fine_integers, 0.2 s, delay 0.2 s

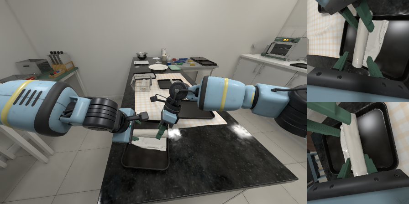R 503 -24 34, -25 38 -89, 95 -9 -31, 38. L 496 70 60, 46 -29 -84, -86 8 -50, 56. Base. Head 0 35. Camera 208 0 411, 82 0 -57, 0 -100 0
50339,-2398,3398,-20272,-17395,-809,3849,49584,7040,5983,-18592,21793,-8013,5553,0,0,0,15,6118

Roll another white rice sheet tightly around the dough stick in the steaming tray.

50200,-2325,3207,-21167,-19061,-3354,3664,50175,6964,6412,-20524,23253,-5602,5553,-21,5,0,24,6121
